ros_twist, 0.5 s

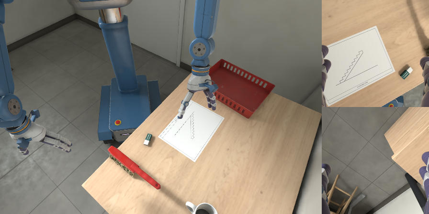R 672 -225 199, 3 0 -100, 0 100 0, 126, tips 0 -75 146, 12 74 147, -12 74 147. L 600 335 229, 40 -5 -91, 31 -93 18, 126, tips 0 75 145, 12 -74 147, -12 -74 147. Camera 997 153 799, -60 6 -80, 13 99 -2

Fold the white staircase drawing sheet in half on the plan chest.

right_twist: {linear: {x: 0.000, y: 0.000, z: 0.000}, angular: {x: 0.00, y: 0.00, z: 0.00}}
right_gripper: {position: 0.126}
right_thumb: {thumb_x: 0.000, thumb_y: 0.000, thumb_z: 0.000}
right_index: {index_x: 0.000, index_y: 0.000, index_z: 0.000}
right_middle: {middle_x: 0.000, middle_y: 0.000, middle_z: 0.000}
left_twist: {linear: {x: -0.062, y: -0.014, z: -0.042}, angular: {x: -0.21, y: 0.46, z: 0.35}}
left_gripper: {position: 0.126}
left_thumb: {thumb_x: 0.000, thumb_y: 0.000, thumb_z: 0.000}
left_index: {index_x: 0.000, index_y: 0.000, index_z: 0.000}
left_middle: {middle_x: 0.000, middle_y: 0.000, middle_z: 0.000}
